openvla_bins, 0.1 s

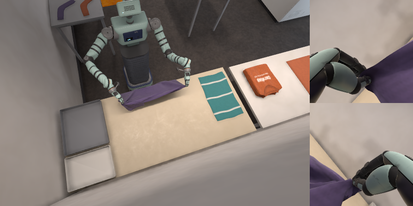R -279 -6 1276, 33 71 62, 51 42 -75, 0, tips 15 39 102, 18 44 105, 6 43 104. L 287 -162 1343, 5 82 58, -12 -57 82, 0, tips 16 -36 103, 19 -48 106, 7 -45 105. Base. Camera 1430, 3 -34 -94

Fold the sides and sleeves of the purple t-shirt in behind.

128 128 128 128 128 128 0 128 128 128 128 128 128 128 128 128 128 128 128 128 128 128 0 128 128 128 128 128 128 128 128 128 128 128 128
